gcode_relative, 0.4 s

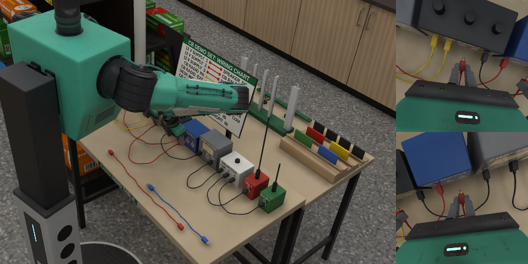R 515 -83 78, 32 -12 -94, -33 -94 0, 14. L 553 87 77, 34 -3 -94, -9 -100 -1, 14. Base. Camera -738 -1046 1335, 65 46 -60, 61 -79 7

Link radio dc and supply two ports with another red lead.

T1 G91 G1 X12.3 Y15.8 Z-21.6 A0.3 B-0.2 C5.3 S0.0
T2 G91 G1 X3.4 Y-19.5 Z-20.6 A0.1 B-0.2 C-5.4 S0.0
